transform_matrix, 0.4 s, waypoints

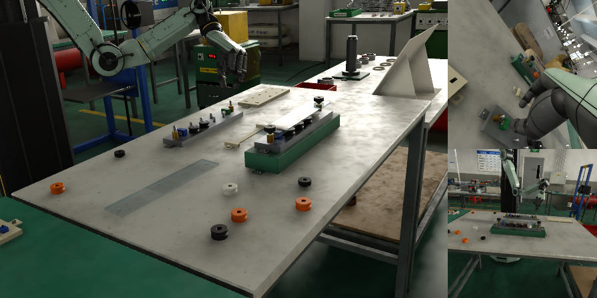R 458 399 107, 9 -32 -94, 100 5 7, 14, tips 20 33 149, 21 80 150, 8 52 89, -14 48 80. Base. Camera 1359 -638 435, -63 69 -37, 75 65 -6
matrix: -0.025 0.996 0.086 0.458 0.947 0.051 -0.317 0.399 -0.320 0.074 -0.945 0.107; gripper: 0.014; thumb: 0.020 0.033 0.149; index: 0.021 0.080 0.150; middle: 0.008 0.052 0.089; ring: -0.014 0.048 0.080
base: 0.000 0.000 0.000

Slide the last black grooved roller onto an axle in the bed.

matrix: -0.024 0.996 0.085 0.458 0.946 0.050 -0.319 0.399 -0.322 0.073 -0.944 0.108; index: 0.020 0.080 0.150
base: 0.003 0.000 0.000
